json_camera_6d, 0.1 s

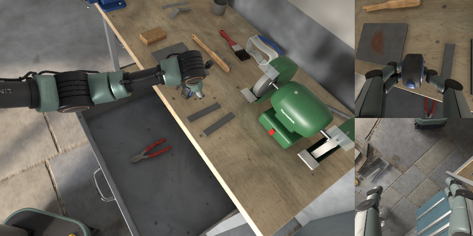R -68 668 364, -9 53 84, 23 -81 53, 126, tips 0 -75 146, 12 74 147, -12 74 147. L 54 -114 828, 7 8 99, 59 80 -11, 27, tips 0 22 145, 12 -23 146, -12 -21 146. Camera 870, 9 -53 -84
{"right": {"position": [-0.068, 0.668, 0.364], "rotation": [-0.970, -0.239, 0.045, 0.226, -0.814, 0.535], "gripper": 0.126, "thumb": [0.000, -0.075, 0.146], "index": [0.012, 0.074, 0.147], "middle": [-0.012, 0.074, 0.147]}, "left": {"position": [0.054, -0.114, 0.828], "rotation": [0.802, -0.597, -0.010, 0.593, 0.798, -0.110], "gripper": 0.027, "thumb": [0.000, 0.022, 0.145], "index": [0.012, -0.023, 0.146], "middle": [-0.012, -0.021, 0.146]}}

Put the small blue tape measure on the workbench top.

{"right": {"position": [-0.068, 0.668, 0.364], "rotation": [-0.970, -0.239, 0.046, 0.226, -0.815, 0.534], "gripper": 0.126, "thumb": [0.000, -0.075, 0.146], "index": [0.012, 0.074, 0.147], "middle": [-0.012, 0.074, 0.147]}, "left": {"position": [0.048, -0.108, 0.837], "rotation": [0.753, -0.653, 0.077, 0.657, 0.743, -0.126], "gripper": 0.012, "thumb": [0.000, 0.000, 0.136], "index": [0.012, -0.006, 0.140], "middle": [-0.012, -0.004, 0.140]}}
